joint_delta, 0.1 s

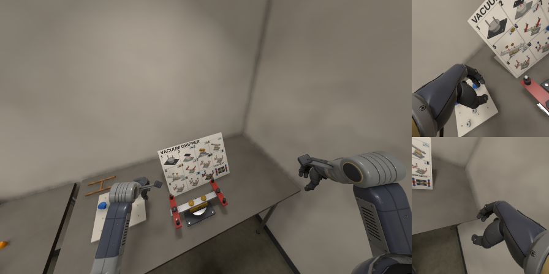R joints 82 51 -54 123 42 -105 27, 393 -390 369, 0 0 -100, 92 -39 0, 44, tips 15 18 124, 24 76 125, 6 76 125, -10 40 66, -22 39 59. L joints 42 12 -40 103 -1 -75 13, 497 258 178, 2 1 -100, -97 -23 -2, 26, tips 15 -26 125, 24 -67 125, 6 -68 125, -10 -40 66, -22 -39 60. Torso joints 780. Base. Camera 119 -6 804, 79 -5 -61, -7 -100 0

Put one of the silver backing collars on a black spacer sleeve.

R500500500500500500500501t500500500i500500500m500501500r500500500l500500500 L492531505468517511505499t500500500m500500500r500500500l500500500 B500500500
